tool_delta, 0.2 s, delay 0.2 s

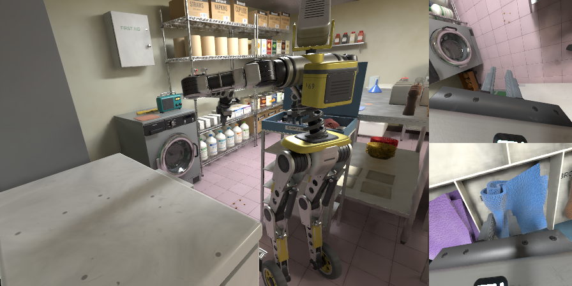R 538 434 1393, 11 99 -10, 72 -15 -67, 26. L 29 328 1245, -13 91 40, 27 42 -86, 22. Base. Camera 1266, -2 34 94, 100 6 0

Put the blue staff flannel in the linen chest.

R499498501506500500520 L500500500 B500500500
